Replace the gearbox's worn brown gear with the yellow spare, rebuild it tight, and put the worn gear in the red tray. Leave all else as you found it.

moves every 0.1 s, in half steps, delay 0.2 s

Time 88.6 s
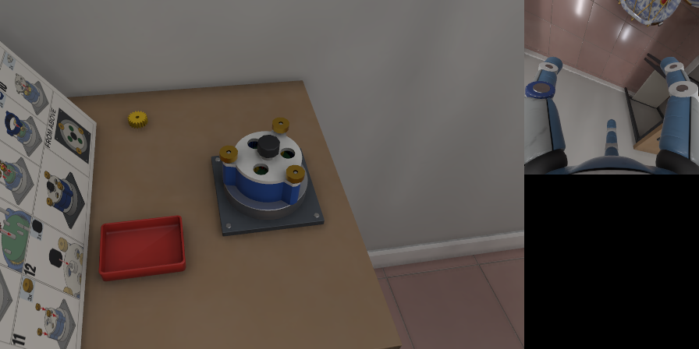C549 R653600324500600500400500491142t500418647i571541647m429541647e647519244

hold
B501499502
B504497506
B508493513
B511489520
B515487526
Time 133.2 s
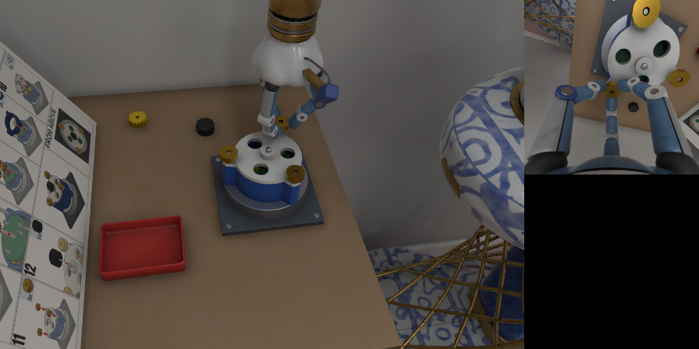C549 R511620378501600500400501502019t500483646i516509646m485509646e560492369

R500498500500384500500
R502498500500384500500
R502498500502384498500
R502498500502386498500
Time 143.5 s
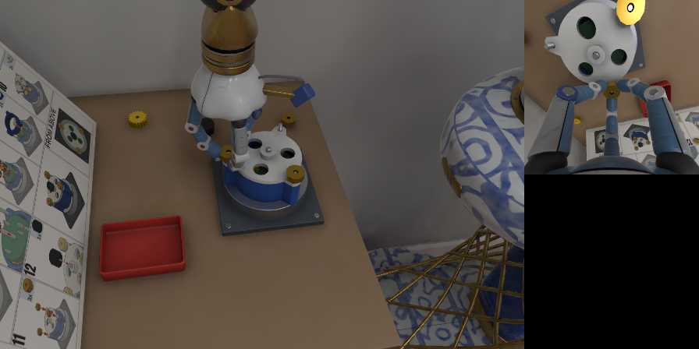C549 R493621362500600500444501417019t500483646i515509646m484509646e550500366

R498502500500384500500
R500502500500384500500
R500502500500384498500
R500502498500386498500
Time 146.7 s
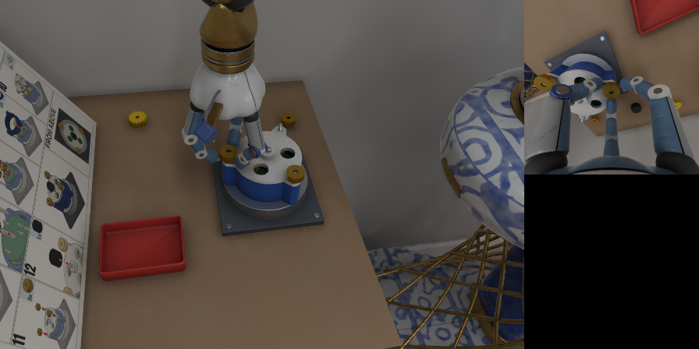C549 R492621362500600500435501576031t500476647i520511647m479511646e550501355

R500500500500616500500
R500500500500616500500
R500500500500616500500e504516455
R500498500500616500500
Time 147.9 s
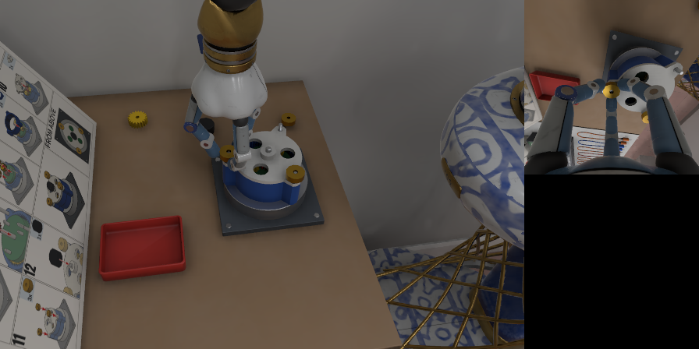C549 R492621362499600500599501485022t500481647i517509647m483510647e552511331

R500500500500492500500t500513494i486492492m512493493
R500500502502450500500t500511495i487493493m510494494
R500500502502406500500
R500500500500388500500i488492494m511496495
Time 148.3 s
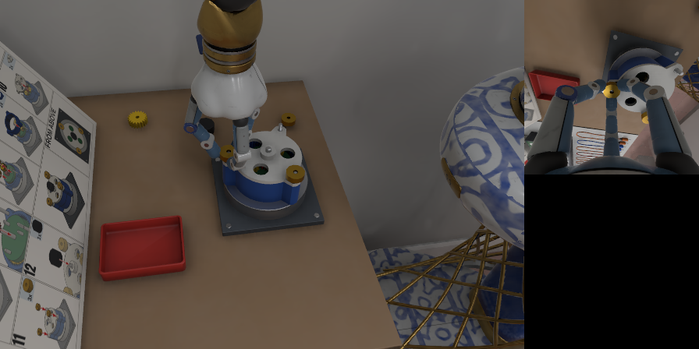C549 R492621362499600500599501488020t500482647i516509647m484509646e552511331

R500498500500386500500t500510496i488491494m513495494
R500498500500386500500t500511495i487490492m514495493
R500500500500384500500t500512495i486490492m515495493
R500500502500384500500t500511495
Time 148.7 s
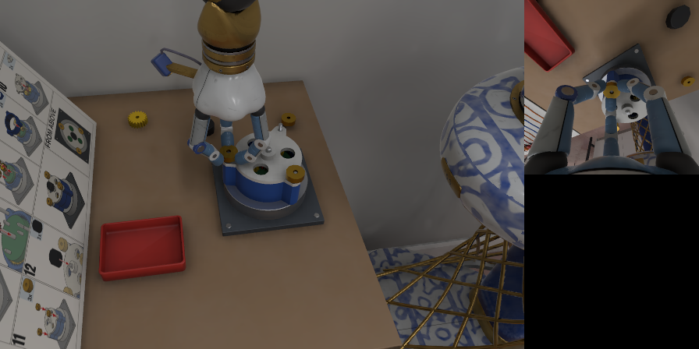C549 R492621362500600500579500562019t500482646i515509647m484508646e551506338

R500500502500384500500i487490492
R500498502500386500500
R500500502500386500500
R500500500500386500500
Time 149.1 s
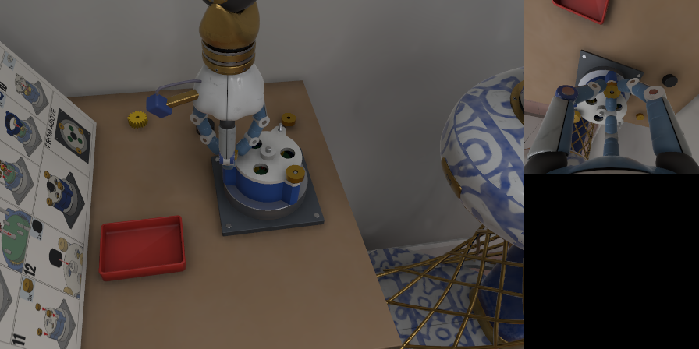C549 R492621362500600500501500600019t500483646i515509647m484508646e551503347

R498500500500386500500
R498500500500386498500
R500500500500386498500
R500500500500386500500
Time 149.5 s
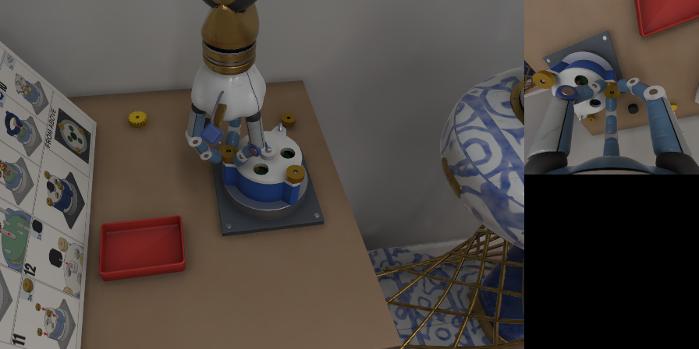C549 R492621362500600500416500555019t500483646i515509646m484508646e551501355

R500500500500384500500
R500500500500386500500
R500500500500386498500
R500500500500384498500
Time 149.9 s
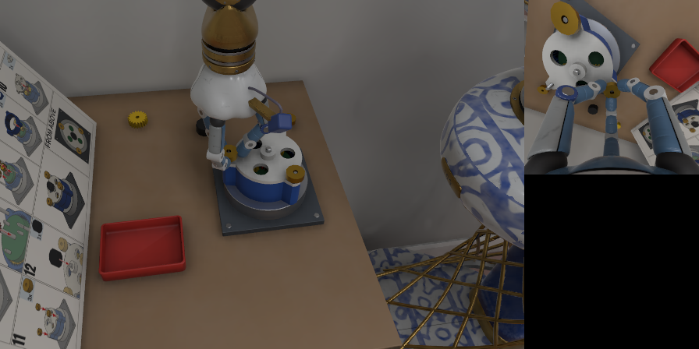C549 R492621362500600500405500469019t500483646i516509646m485508646e550500363

R500500500500384500500i487489492m514496493
R502502500500386500500
R502502500500384500500
R502500500500384498500
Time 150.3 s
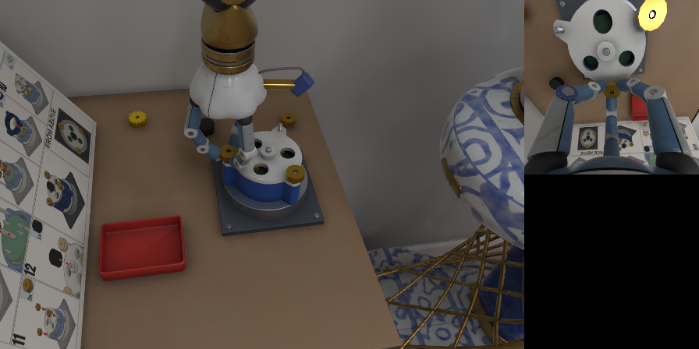C549 R492621362500600500464500407019t500483646i516508646m485509646e550500371

R502502500502386498500
R502502500502386500500
R502502500500386500500
R502502500500386498500e497510531
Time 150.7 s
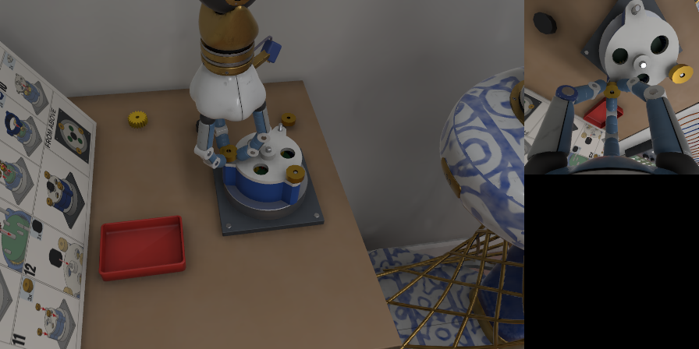C549 R492621362500600501550501413019t500483646i516508646m485509646e549502378

R502502502500384498500
R502502502500384498500
R502502502500394498500t500508497i489493495m510497496
R502502502500430500500t500503499i496497499m504499499
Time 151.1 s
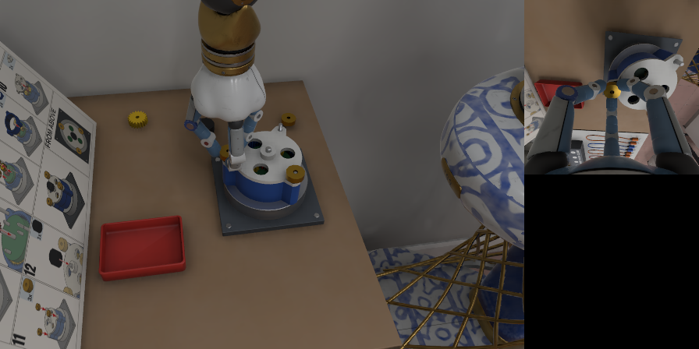C549 R492621361500600500597500474019t500483646i516508646m485509645e549504386

R502504502500478500500t500499500i501500500m499500500
R502504502500540500500t500499500i501500500m499501500
R500502502500592500500t500498500i502501500m499501500
R500500500500612500500i502502500m498501500
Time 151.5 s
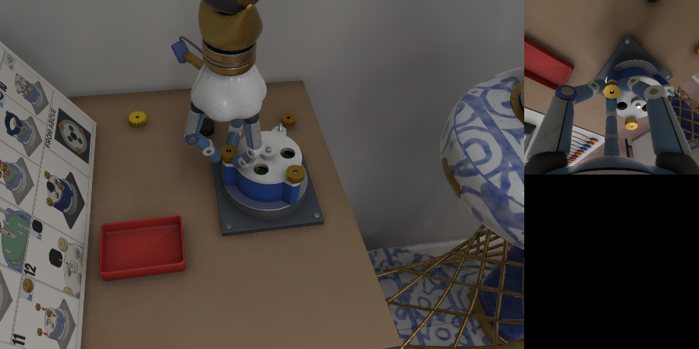C549 R492621361499600500597501526021t500481647i517509647m484509646e549506391

R500500500500618502500t500497499i503502499m497501499
R500500500500618502500m498501499
R500498500498618500500m499501500
R500498500498616500500t500499500
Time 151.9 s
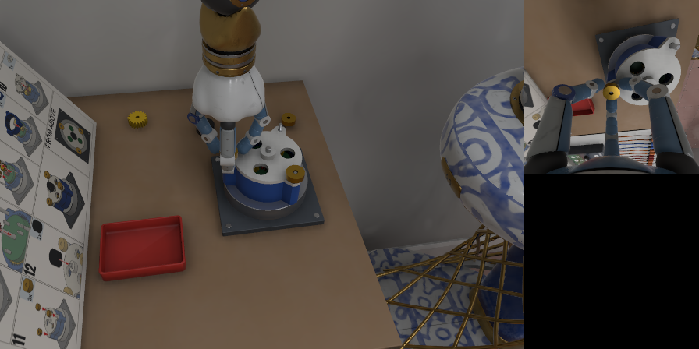C549 R492621362500600501580501440027t500478646i520510646m482511646e549503384

R500498500500616500500i500501500m499500501
R500500500500614500500m499500501
R500500500500616500500
R500498500500616500500
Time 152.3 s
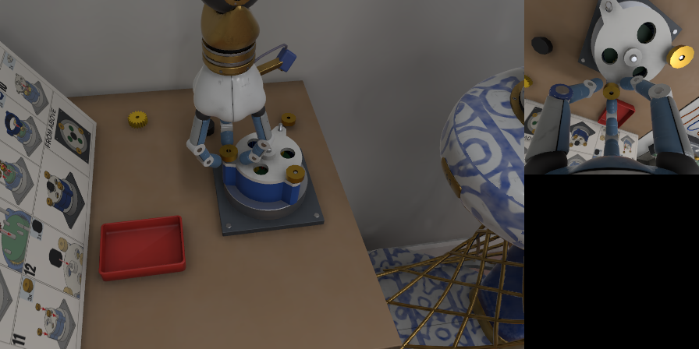C549 R492621362500600500514500401030t500477646i521511646m481511646e550501376

R500498500500616500500
R500500500500616500500
R500500500500614500500
R500500500500616500500
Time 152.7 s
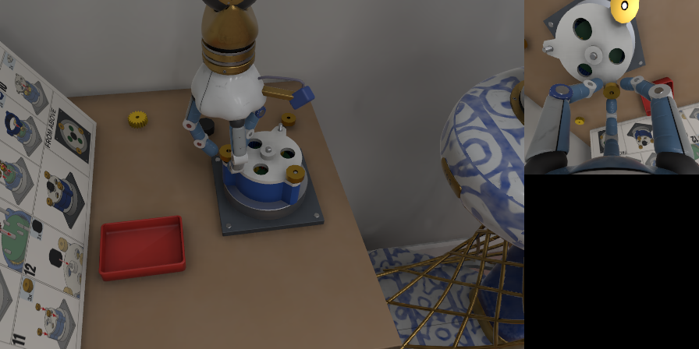C549 R492621362500600500424500435030t500477646i520511646m480512647e550500368

R500500500500616500500
R500498500500614500500
R500498500500616500500
R500500502500616500500
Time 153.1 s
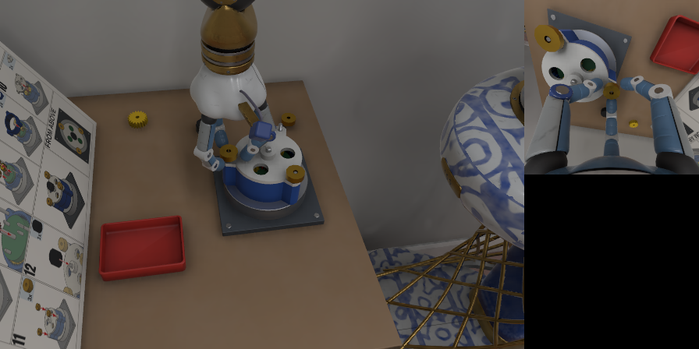C549 R492621362500600500402500519030t500477646i520511646m480512647e550500360

R500500502500616500500
R500500500500616500500
R500500498500616500500e505510457
R500498500500614500500
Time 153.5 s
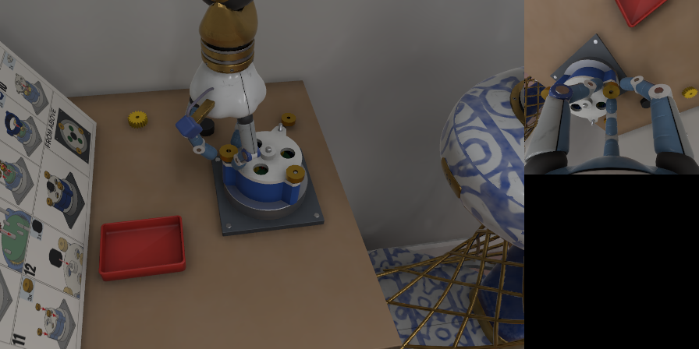C549 R492621362501600500454501589030t500477646i520511646m480512647e551502353

R500498500500614500500
R502500500500616500500
R500500500500614500500
R502500500500616500500
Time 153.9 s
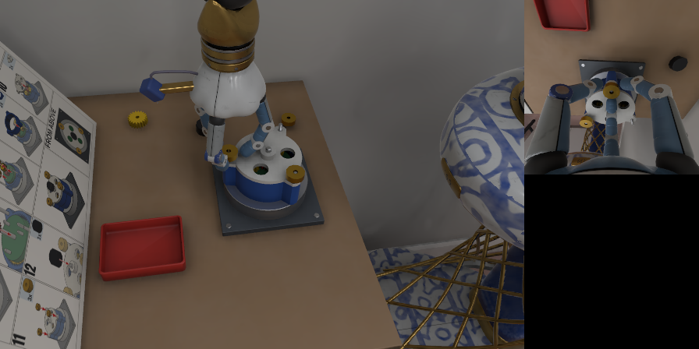C549 R492621362500600499530501595030t500477646i520511646m480512647e551504344

R500500500502616500500t500502500i498500500m503499500
R500500500500616500500t500504500i497498500m504498500
R500500500500608500500i497498501m504497500
R502500500500564498500t500504501i497498501m504497500
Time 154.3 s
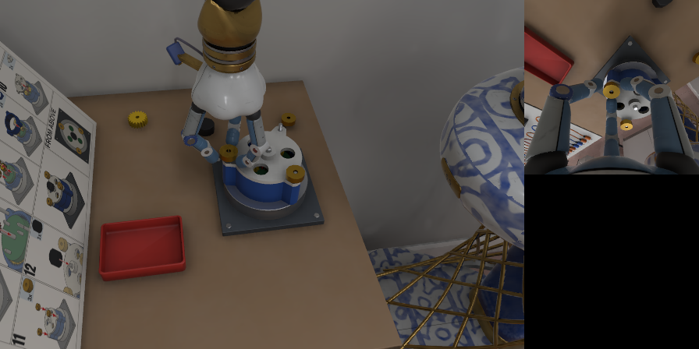C549 R492621362500600500597500525028t500478646i520511646m481511647e552508336

R500500500500520500500t500504500i496498500m505497500
Rt500501500i498500500m501499500
Rt500504498i493497497m506496497
Rt500508496i489494494m511493493
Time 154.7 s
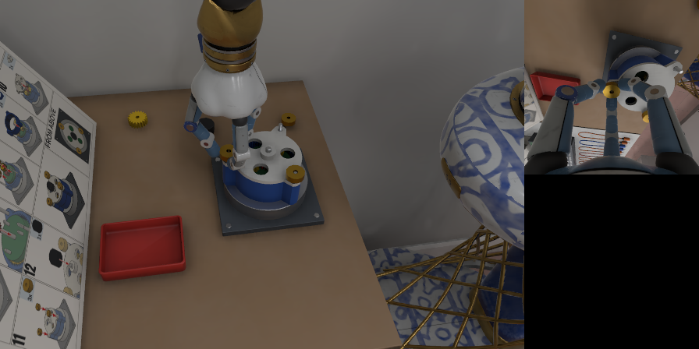C549 R492621362499600500599501485022t500481647i517510647m484510648e552511331

Rt500511495i485492492m514491492
hold
R500500500i487492493
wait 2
R500500500500452500500
R500500502500402500500
R500500502502386500500
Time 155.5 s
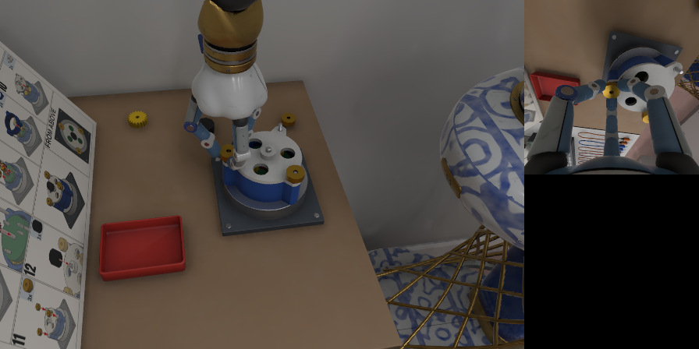C549 R493621362499600500600501491020t500482646i516509646m485509646e552511331

R500500500502386500500
R500500500500384500500
R500500500500384500500
R500500500500384500500
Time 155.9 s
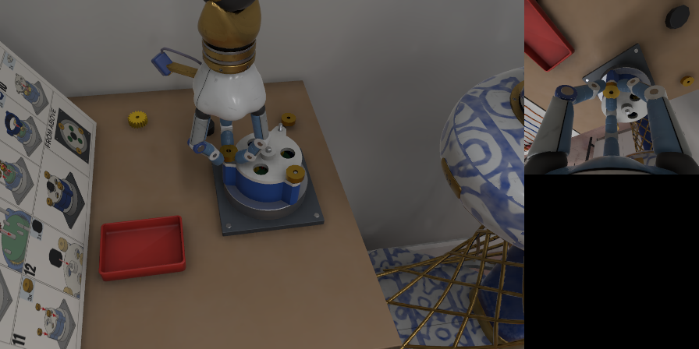C549 R492621362500600500571500570019t500482646i516509646m485508646e552506338

R500500500500386500500
R500500500500386500500
R500500500500384500500
R500500500500384500500
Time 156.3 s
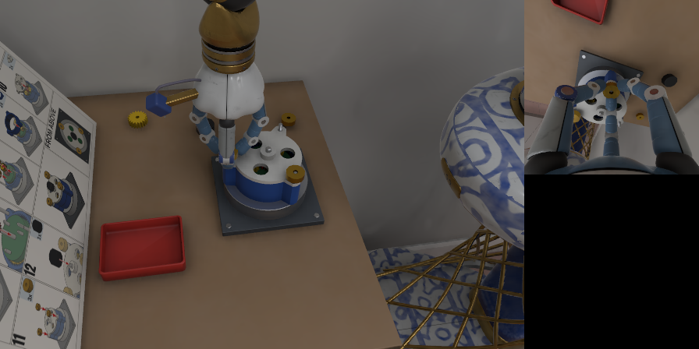C549 R492621362500600500490500600019t500482646i516509646m485508646e551503347

R500500500500386500500e497494529
R500500502500386500500
R500500502500386498500
R500500502500386498500
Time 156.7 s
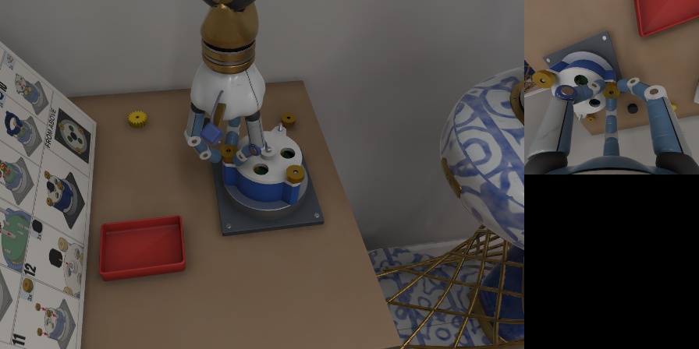C549 R492621362500600500416500554019t500482646i516509646m485508646e551501354

R500500500500386500500
R500500500500386500500
R500500502500386500500
R500500502500384500500
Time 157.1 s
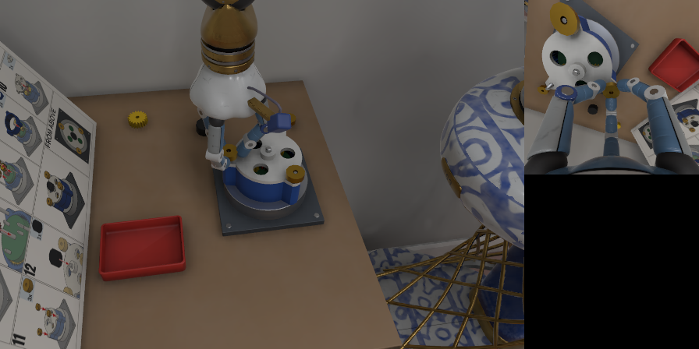C549 R492621362500600500405500469019t500482646i516509646m485508646e550500362

R500500502500384500500
R500502502502386498500
R500502500502386498500
R500500500500384500500
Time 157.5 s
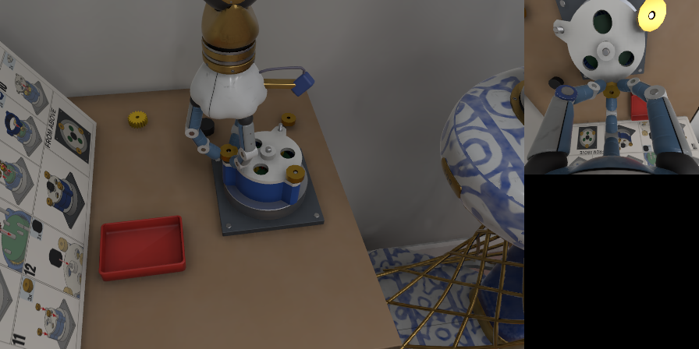C549 R492621362500600500464500407019t500482646i516509646m485508646e550500370

R500502502500386500500
R500502502500386498500
R500502500500386498500t500510495i489492494m514493492
R500502500500386500500
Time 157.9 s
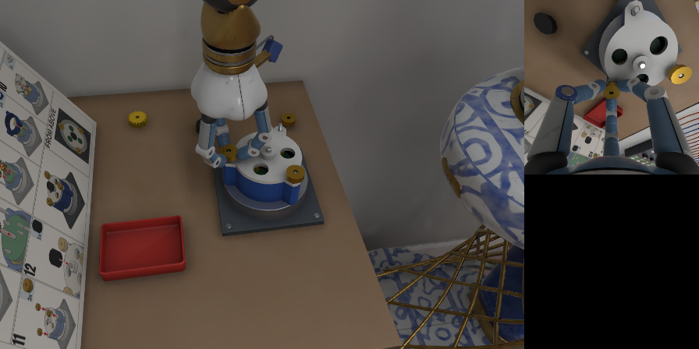C549 R492621362500600500550501414019t500482646i516509646m485508647e550501378

R500502500500386500500
R502502500500386498500
R500502500500392498500t500508497i491495496m510494495
R500502500500428500500t500503499i497498499m504498499
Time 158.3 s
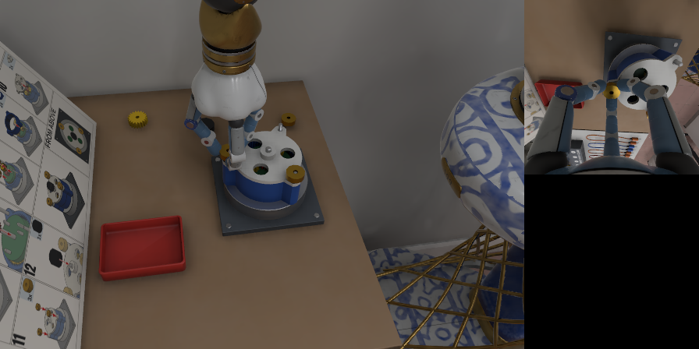C549 R492621362500600500599500484019t500482646i516508646m485509646e549504386

R502502500500478500500t500499500i500501500m500501500
R502502500500540500500t500499500i501500500m499501500
R500502500500592500500t500498500i502501500
R500500500500614500500t500498500i502501500m498501500
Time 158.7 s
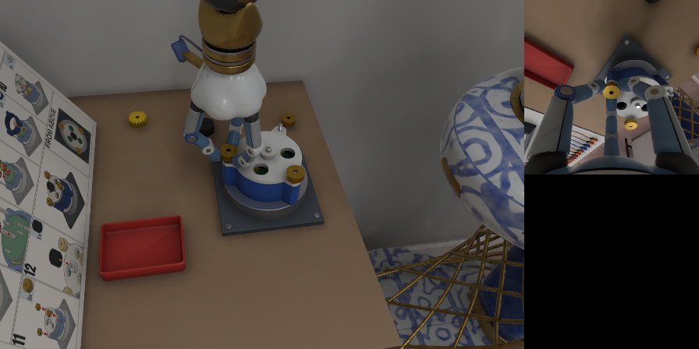C549 R492621362500600500598500521022t500481646i517509647m484509647e549506391

R500498500500618502500t500497500i502501500m498500500
R500498500500616502500
R500500500500614500500i501501500m498501500
R500500500500616500500i501501500
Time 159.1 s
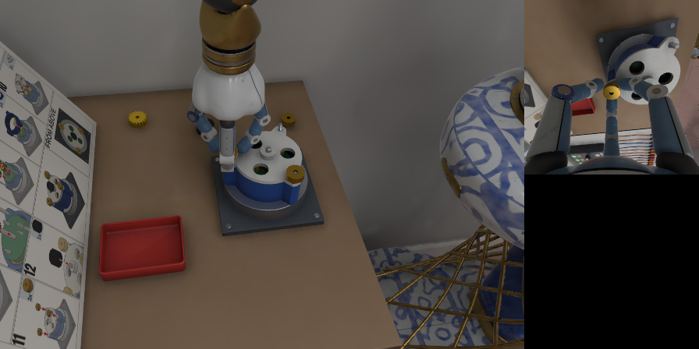C549 R492621362500600500580501440027t500478647i519510647m482511647e549503384

R500498500500616500500i501501500
R500498500500616500500
R500500500500614502500
R500500500500616502500
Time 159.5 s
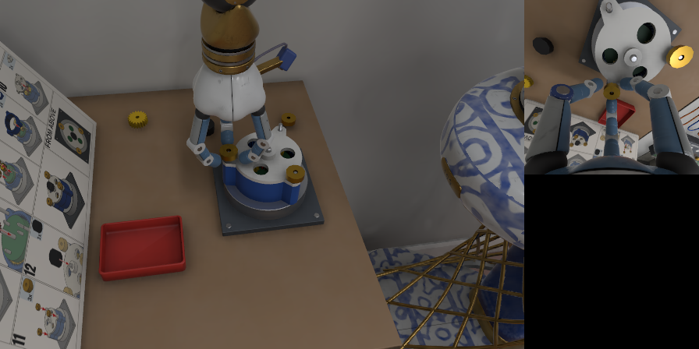C549 R492621362500600500503500400030t500477647i520511647m480512647e550501376

R500498500500616500500t500499500
R500498500498614500500
R500500500498616500500
R500500500500614500500
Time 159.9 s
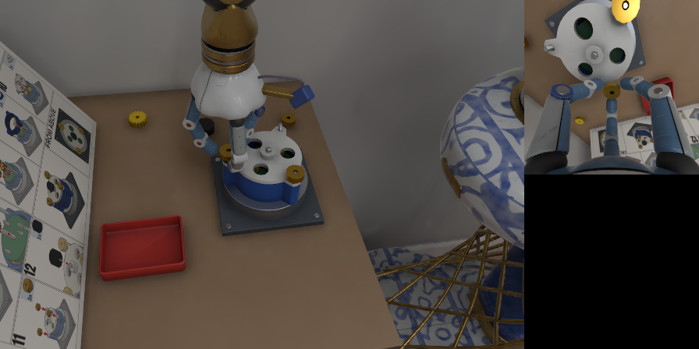C549 R492621362500600500424500435030t500477647i520511647m480512647e550500368

R500500500500616500500e503504457
R500500500500616500500
R500500500500614500500
R500500502500616500500
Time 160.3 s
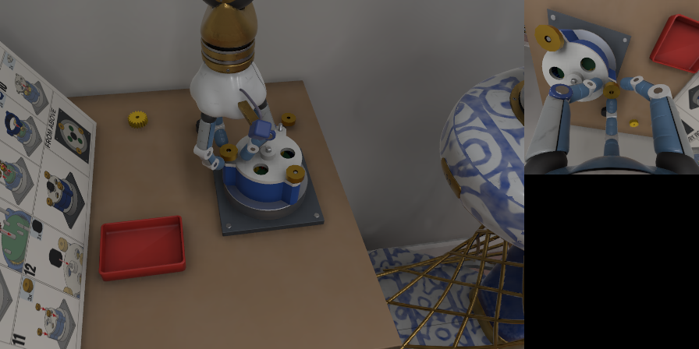C549 R492621362500600500402500519031t500476647i520511647m480512647e551500360

R500498500500616500500
R500498500500614500500
R502500500500616500500
R502500500500616500500
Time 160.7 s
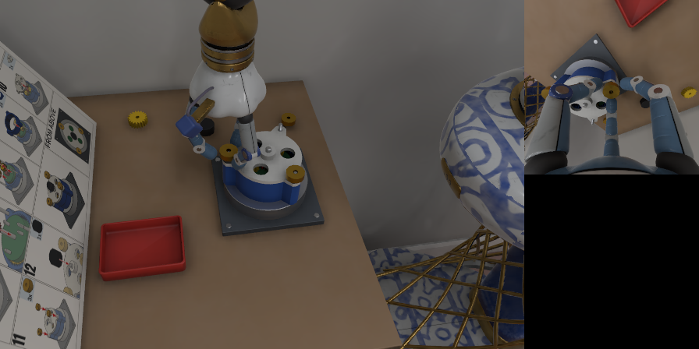C549 R492621362500600500454500589031t500476647i520511647m480512647e551502352

R500500500500616500500
R500500500500616500500
R500500500500616500500
R502500500500616500500
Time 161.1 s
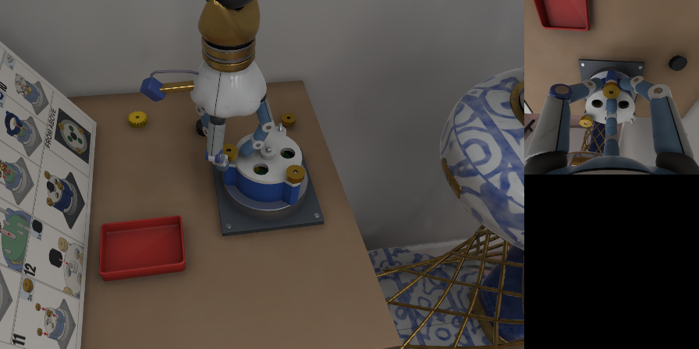C549 R492621362500600499540500591031t500476647i520511647m480512647e551504344

R500500500500614500500t500503500i497499500m503498500
R500500500500614500500t500505500i495498500m504497500
R500500500500608500500t500505500m504497500
R500500500500566498500t500505500i496497500m505497500
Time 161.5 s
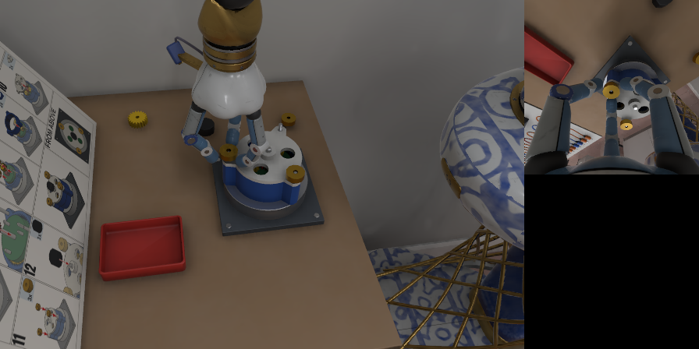C549 R493621362500600499593501536029t500477647i520511647m481511647e552508336

R500500500500520500500t500501500i495497500m500500499
Rt500503499i496498498m505497498
Rt500507497i491495495m510494495
R500500500500492498500t500508496i490495494m511493494
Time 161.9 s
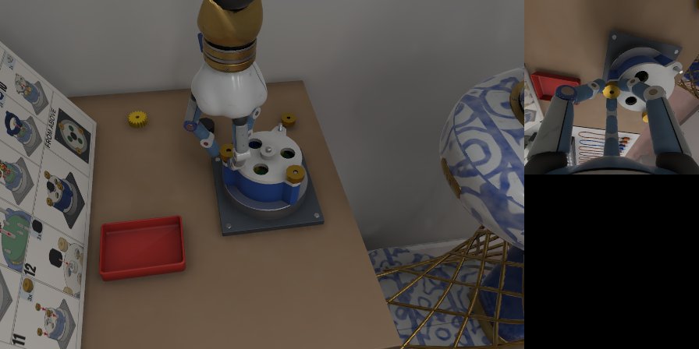C549 R492621362499600500599501485022t500481647i516509648m483510647e552510331

R500498502502450500500m510494495
R500498502502406500500
R500498500500388500500t500508497i491494495m511495495
R498498500500384500500t500509496i490493494m513495494e498482533
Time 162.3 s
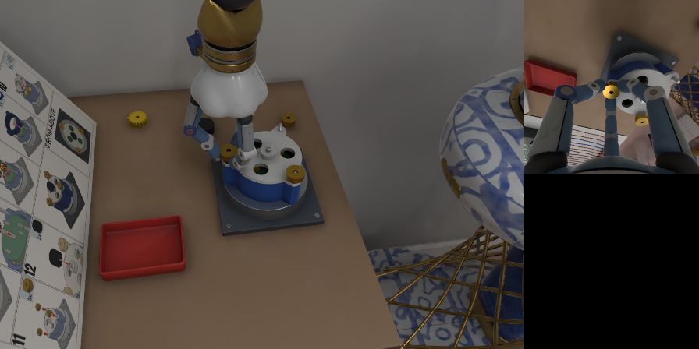C549 R493621362500600500599500512020t500482646i515509646m483508647e552509333

R500498500500386500500t500510495i489492493m514494493
R500498500500384500500t500510495i488491493m515494492
R500498502500384500500m515494493
R500498500500386500500
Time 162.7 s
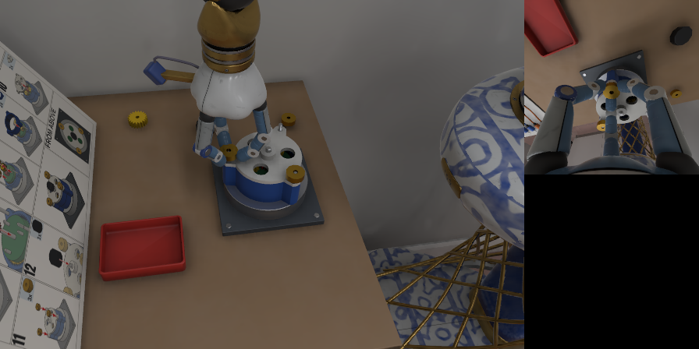C549 R492621362500600500563500578020t500482646i515509646m484508646e551506340

R498496500498386500500m514494493
R498496500498386500500
R500498500500386500500
R500498500500384500500
